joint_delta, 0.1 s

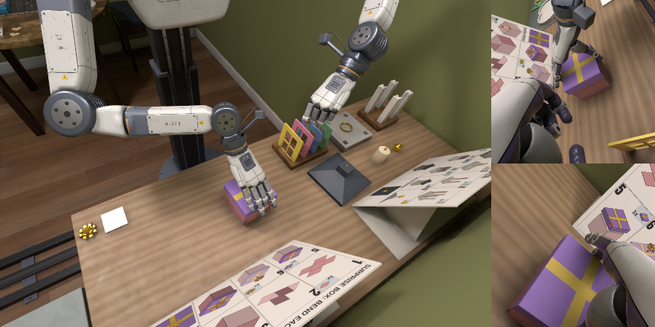R joints 38 21 -70 97 13 -73 60, 507 -14 84, -5 -1 -100, 98 18 -5, 96, tips 15 0 124, 26 138 104, 4 123 123, -16 137 106, -35 116 94. L joints 115 50 -148 109 -39 22 115, 471 206 221, 0 0 -100, -26 97 0, 15, tips 17 -25 106, 17 -68 108, 6 -44 74, -10 -40 66, -22 -39 60. Torso joints 843. Camera 796 -249 687, -48 36 -80, 50 86 8

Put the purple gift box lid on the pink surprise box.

R498498499492500505499500t500503501i500500500m500496502r500500500l500501499 L499499501499501501500501t500500500i500500500m500500500r500499500l501500500
